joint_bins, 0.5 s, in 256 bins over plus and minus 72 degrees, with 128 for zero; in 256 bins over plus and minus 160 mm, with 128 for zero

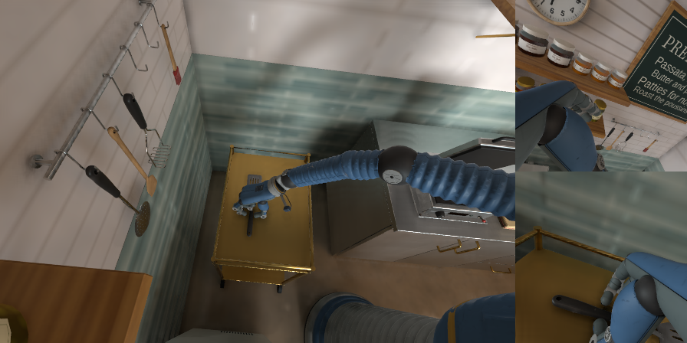R joints 71 31 18 41 -103 22 82, 764 -540 862, 2 24 -97, 100 -8 0, 16, tips 29 45 176, 31 104 178, 11 70 120, -18 64 106. L joints 146 44 88 90 116 63 -90, 591 72 2010, 10 -84 -53, -99 -15 5, 154, tips 26 17 196, 37 -167 199, 7 -168 200, -22 -169 194. Torso joints 620. Camera 786 -145 1974, -3 -50 -86, -99 -8 8

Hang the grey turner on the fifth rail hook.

128 128 128 128 128 128 127 12 128 130 128 129 122 128 128 128 128 128 128 128 128 128 128 128 128 128 128 255 128 128 128 128 128 128 128 128 128 128 128 128 128
